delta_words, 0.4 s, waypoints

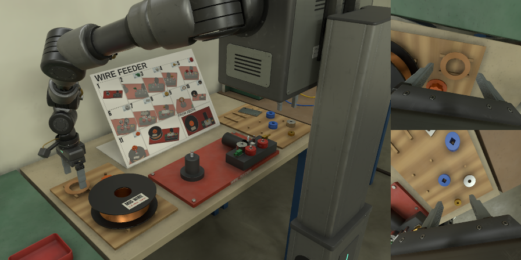R 373 610 1391, 0 100 -1, 91 0 42, 62. L -399 673 980, 0 100 0, -66 0 75, 102. Base. Camera 731, -1 46 89, 100 1 0

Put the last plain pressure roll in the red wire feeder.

R right 33 down 53 away 37 cw 7 L right 0 B500500500
